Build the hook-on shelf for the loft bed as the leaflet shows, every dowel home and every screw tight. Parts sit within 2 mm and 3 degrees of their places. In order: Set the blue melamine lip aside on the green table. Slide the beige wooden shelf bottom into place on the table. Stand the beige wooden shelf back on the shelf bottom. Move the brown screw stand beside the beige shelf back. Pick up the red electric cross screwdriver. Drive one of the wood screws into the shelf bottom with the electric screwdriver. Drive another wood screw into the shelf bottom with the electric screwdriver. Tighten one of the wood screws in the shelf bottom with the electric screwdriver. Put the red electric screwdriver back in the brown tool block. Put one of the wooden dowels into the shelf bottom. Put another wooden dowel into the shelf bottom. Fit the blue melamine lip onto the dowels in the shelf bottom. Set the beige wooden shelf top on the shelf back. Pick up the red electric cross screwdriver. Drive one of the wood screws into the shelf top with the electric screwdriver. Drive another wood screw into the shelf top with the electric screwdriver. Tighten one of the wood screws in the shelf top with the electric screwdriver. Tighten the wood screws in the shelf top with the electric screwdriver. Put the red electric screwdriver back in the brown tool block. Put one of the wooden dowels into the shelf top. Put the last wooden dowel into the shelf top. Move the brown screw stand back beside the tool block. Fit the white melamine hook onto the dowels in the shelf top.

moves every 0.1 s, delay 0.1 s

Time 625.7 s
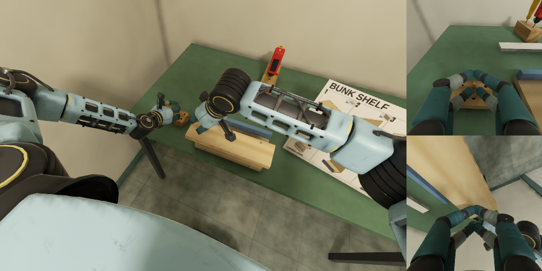C557 R500619336475591534420500440000t518496629i519505631m481505630r481496630e576569273 L470648380536547581592500460000t518505631i519492631m481491632r481511632e403566313 E527556

hold
hold
L500499494500498496500
L500500488499497491500
L501500480499495485500
L501501474498493481500
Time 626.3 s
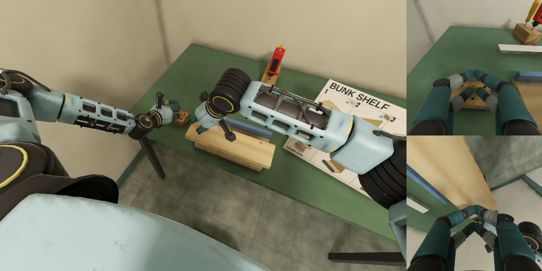C557 R500619336475591534420500440000t518496629i519505631m481505630r481496630e576569273 L470648378537545581592494462000t518505631i519492631m481491632r481511632e402567311 E527556

L501501472498492478500
L501501472497492477500
L502501472497492476500
L502501473497493476500
L502501473497493476500
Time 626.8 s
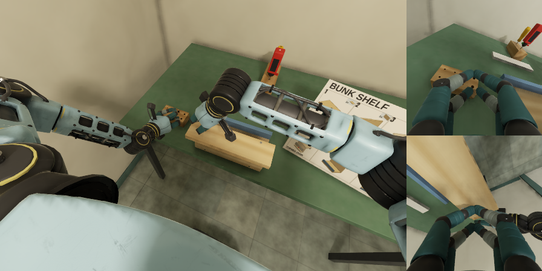C557 R500619336475591534420500440000t518496629i519505631m481505630r481496630e576569273 L470648369540538584590467472000t518505631i519492631m481491632r481511632e400569309 E527556

L502501474497494476500
L503501475496494476500
L504501476496495476500
L504502477496495476500
L504502477496495476500
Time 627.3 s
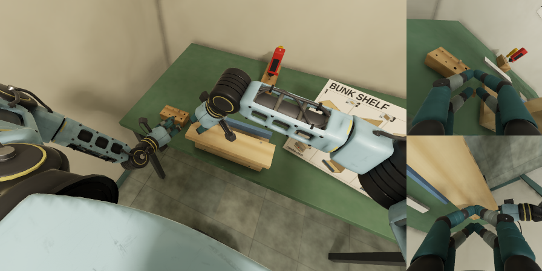C557 R500619336475591534420500440000t518496629i519505631m481505630r481496630e576569273 L471649358543528586575436483000t518505631i519492631m481491632r481511632e401572308 E527556

L504502478496496476500
L505501478496496476500
L506501479496497476500
L506501480495497476500e509512503
L506501481495498476500
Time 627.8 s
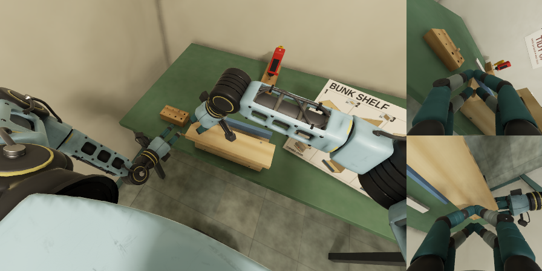C557 R500619336475591534420500440000t518496629i519505631m481505630r481496630e576569273 L473649349546517587549413491000t518505631i519492631m481491632r481511632e403578308 E527556

L506501482495499476500
L506501482495499476500
L507501483495499476500
L507501484495500476500
L508501484495500476500
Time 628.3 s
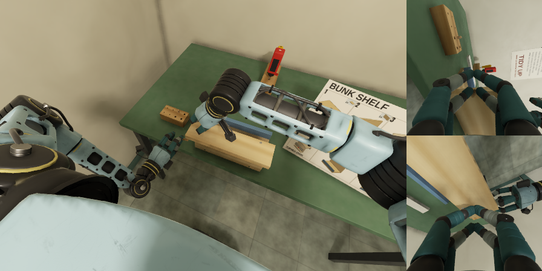C557 R500619336475591534420500440000t518496629i519505631m481505630r481496630e576569273 L475650342548508587516401500000t518505631i519492631m481491632r481511632e406583309 E527556

L507501485495501476500
L508501485494501476500
L508501486494502476500
L509501487494502477500
L510501488495503477500e513514500
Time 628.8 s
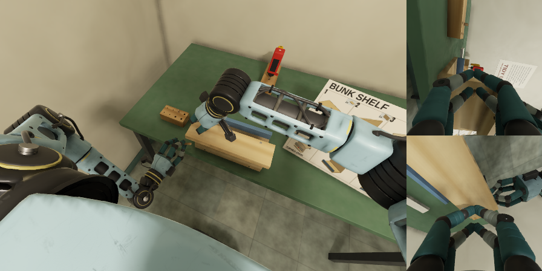C557 R500619336475591534420500440000t518496629i519505631m481505630r481496630e576569273 L478650336550497587481402508000t518505631i519492631m481491632r481511632e410590308 E527556

L510501489495503476500
L511502490494504476500
L511502490494504476500
L511501491494505477500
L511500491494505477500
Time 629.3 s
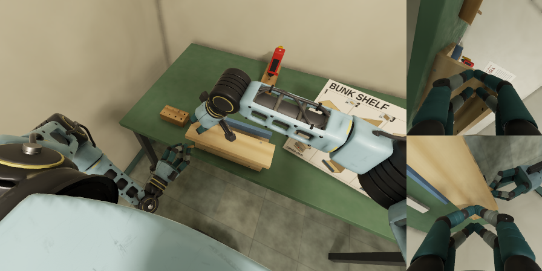C557 R500619336475591534420500440000t518496629i519505631m481505630r481496630e576569273 L482651332551487585450415518000t518505631i519492631m481491632r481511632e415596307 E527556

L511501492494506477500
L512500493494506477500e508513492
L512501494493507477500
L512501494493507478500
L513502494493508478500
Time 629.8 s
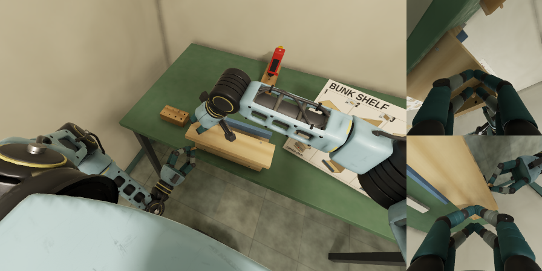C557 R500619336475591534420500440000t518496629i519505631m481505630r481496630e576569273 L487651329552477582426439529000t518505631i519492631m481491632r481511632e419601304 E527556

L513501495494508478500
L514501496494508478500
L514501497494509478500
L515501498494509478500
L515501498493510478500
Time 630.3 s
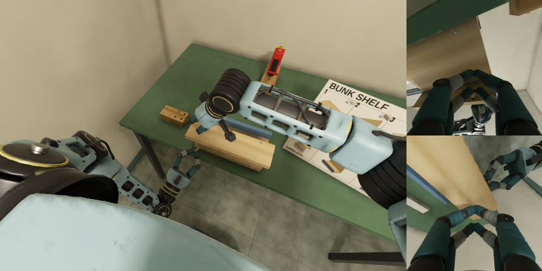C557 R500619336475591534420500440000t518496629i519505631m481505630r481496630e576569273 L492651328552467579415469543000t518505631i519492631m481491632r481511632e425606302 E527556

L516501499493510479500
L515501500493511479500e513510492
L515497501494510480500
L513492501495510481500
L510487500496507487500
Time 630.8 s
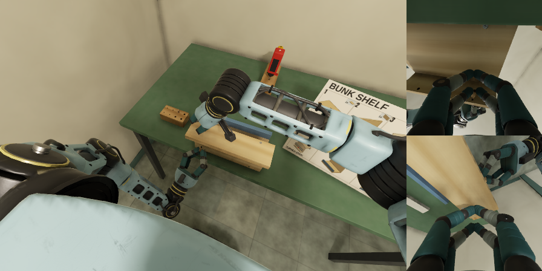C557 R500619336475591534420500440000t518496629i519505631m481505630r481496630e576569273 L498652328552458574418500557000t518505631i519492631m481491632r481511632e431611299 E527556

L505485500498504493500
L502488500
hold
hold
hold
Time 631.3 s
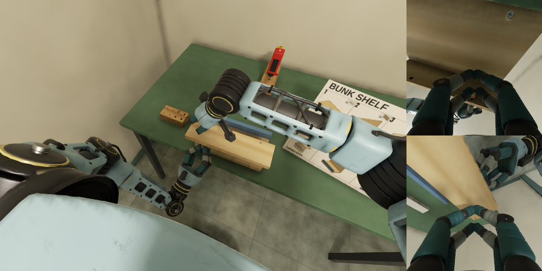C557 R500619336475591534420500440000t518496629i519505631m481505630r481496630e576569273 L500647328551454573423512562000t518505631i519492631m481491632r481511632e431610301 E527556

hold
hold
hold
L501500498
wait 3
L501498499
L501497499
L501495498500500499500
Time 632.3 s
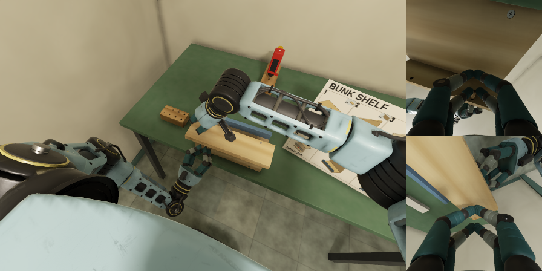C557 R500619336475591534420500440000t518496629i519505631m481505630r481496630e576569273 L501647328551454573422512562000t518505631i519492631m481491632r481511632e431610300 E527556

L500494498
L500494498
L500494498
L501495498
L501495498
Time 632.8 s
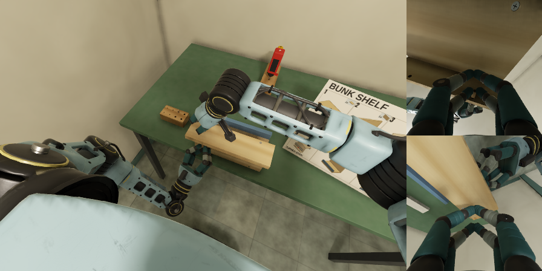C557 R500619336475591534420500440000t518496629i519505631m481505630r481496630e576569273 L501645328551454573423513562000t518505631i519492631m481491632r481511632e430609301 E527556

L501495498
L500495498
Lm500506498
L501496498
hold
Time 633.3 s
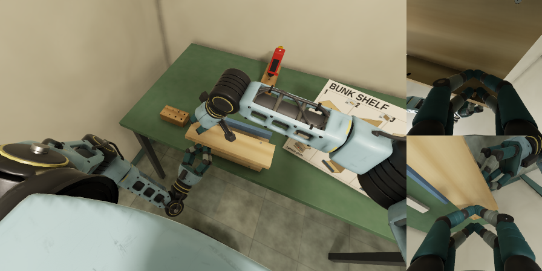C557 R500619336475591534420500440000t518496629i519505631m481505630r481496630e576569273 L501644328551454573423513562000t518505631i519492631m481492632r481511632e429609301 E527556

hold
hold
L500498499
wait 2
R500501498 Lt500499500i500503499m500504499r500493498
R501504498 L501500499t500503500i500498499m500499499r500497498
R501508497 L501503499t500508500i500494500m500494499r500502499
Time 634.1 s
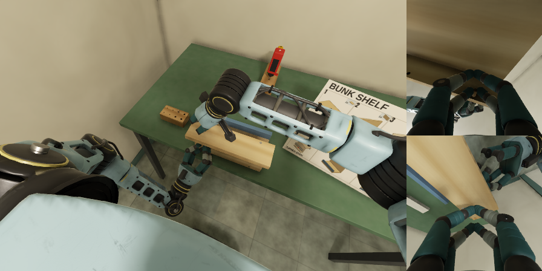C557 R500619336475591534420500440000t518496629i519505631m481505630r481496630e576569273 L501643328551454573423513562000t518505631i519492631m481492632r481512632e429608302 E527556

R502511497 L501507500t500509500i500492500m500493499r500503499
R501511497 L500510500m500494500r500503499
R501510498 L500510500
R500506498 L500507500
hold
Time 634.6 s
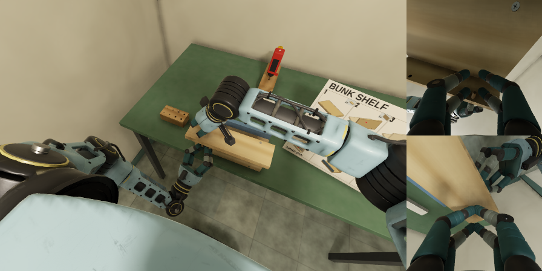C557 R500623336475591534420500440000t518496629i519505631m481505630r481496630e576571273 L501646328551454573423513562014t518515631i519485631m481485631r481515631e430610301 E527556

hold
Lt500494500i500505500m500505500r500496500
hold
Lt500494500i500505500m500505500r500496500
Lt500494500i500505500m500505500r500496500
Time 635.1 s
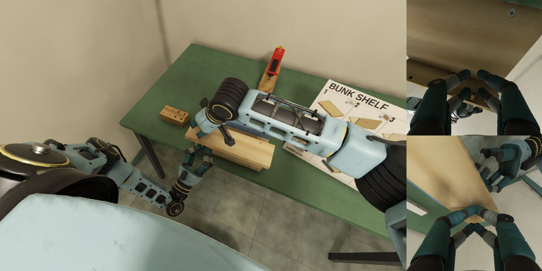C557 R500624336475591534420501440000t518496629i519505631m481505630r481496630e576572273 L501647328551454573423513562008t518511631i519487631m481487631r481513631e431610300 E527556

Lt500495500i500505500m500505500r500496500
Li500505500m500505500r500496501
Li500505500m500504500r500496501
L500496498m500503500r500495500
L501493498t500489495i500515493m500514493r500487493
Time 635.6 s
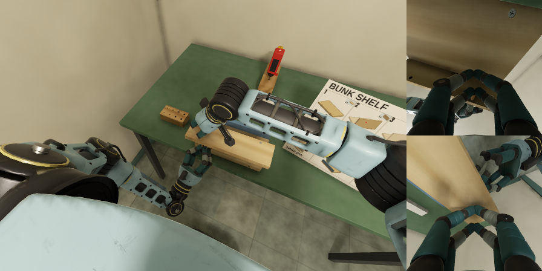C557 R500624336475591534420501440000t518496629i519505631m481505630r481496630e576572273 L501647328551454573423513562000t518506632i519492632m481494631r481508632e431610300 E527556

L501492499t500482490i500525485m500525485r500476485
L501493500t500476484i500534474m500534475r500467475
L500494500t500469476i500543459m500541461r500460463
L500494500t500467472i500546452m500543454r500458456
R500502498 L500494499r500458457
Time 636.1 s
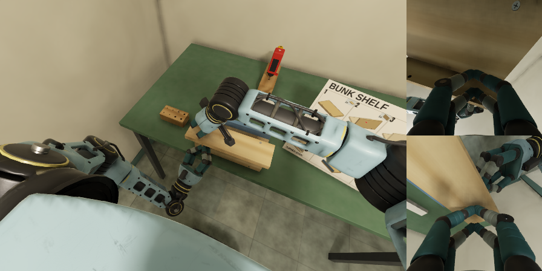C557 R500624335475591534420500440000t518496629i519505631m481505630r481496630e576572273 L501645328551454573423512562000t518503630i519494631m481497630r481503629e429609301 E527556

R500504498 L500493500
R500505498 L501493500t501468474
R500507498 L501492500
R500508499 L501492500
R500510499 L501492500t500467474
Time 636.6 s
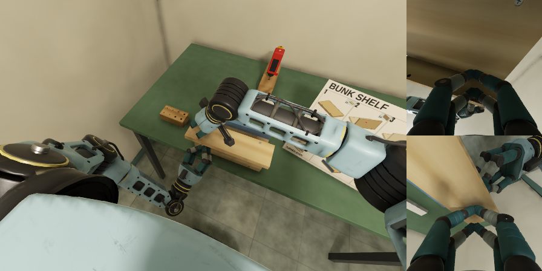C557 R499624336475591534420500440000t518496629i519504630m481505630r481496630e576572273 L501644328551454573423512562000t519503630i519494631m481497630r481503629e429609301 E527556

R500511499i500456454 L501492501
R501512500i500456455 L501491501t500467473
R501513500 L501491501t500467473
L501491501
Lr500459458
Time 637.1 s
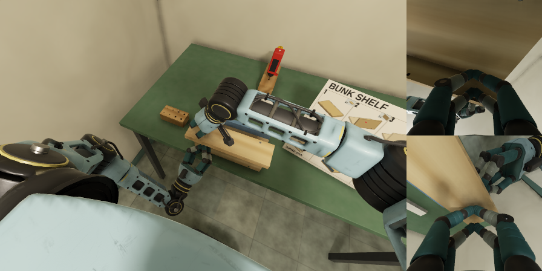C557 R499624336475591533420500440000t518495629i519503629m481505630r481496630e575572273 L501643328551454573423513562000t519502630i519494631m481497630r481503629e428608302 E527556

R501514500
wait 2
R501511499 L501493501
R501509499 L500494501
R501507499 L500495501
R502504499 L500497500
R502502498 L500498500
R502498498 L500499499t500467474i500546453m500543455r500460459
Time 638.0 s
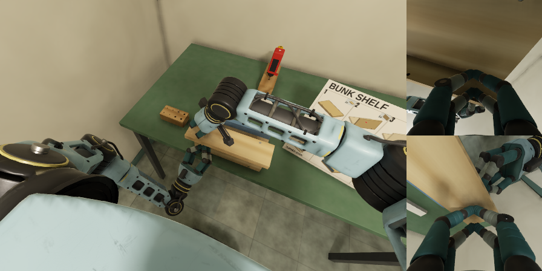C557 R499624336475591533420500440000t518495629i519503629m481505630r481496630e575572273 L501643328551454573423513562000t519502630i519494631m481497630r481503629e428609302 E527556

R502490498 L500503499t500475482i500539467m500536469r500467472
R501482498 L500507499t500493495i500517489m500514491r500488493
R500482498i500456454 L500513499t500509501i500495499m500492500r500509502
R500488498 L500518498i500494500m500492501
L500518499t500510501i500490501m500489501r500511502
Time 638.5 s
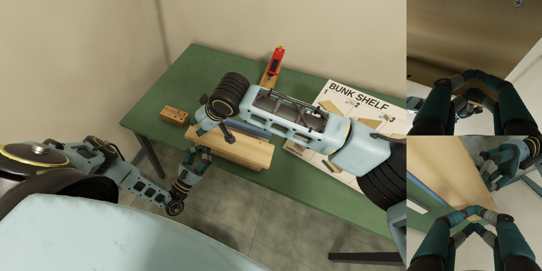C557 R500620335475591534420501440000t518496629i519504630m481505630r481496630e576570273 L501645328551453573423513562000t519506630i519494631m481495630r481505629e430610301 E527556

L501514499r500508501
L501508499i500495500
L501504498
hold
hold
